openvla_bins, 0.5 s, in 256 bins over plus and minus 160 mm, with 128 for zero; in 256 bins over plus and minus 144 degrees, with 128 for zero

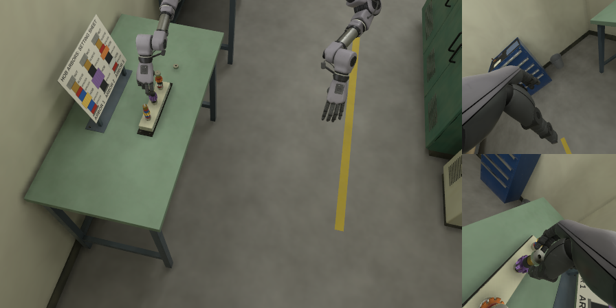R -386 -320 1914, -5 48 87, 0 87 -48, 38, tips 15 20 125, 23 73 126, 5 73 125, -11 40 66, -27 38 59. L 418 -201 1711, -3 50 87, 23 -84 49, 96, tips 15 12 123, 26 -105 124, 5 -106 125, -16 -106 122, -40 -102 103. Base. Camera 1677, 3 -50 -87

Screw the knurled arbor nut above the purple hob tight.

128 127 129 130 101 80 99 128 128 128 128 128 128 128 128 128 128 128 128 128 128 128 128 128 128 128 128 128 255 128 128 128 128 128 128 128 128 128 128 128 128 128 128 128 128 128 128
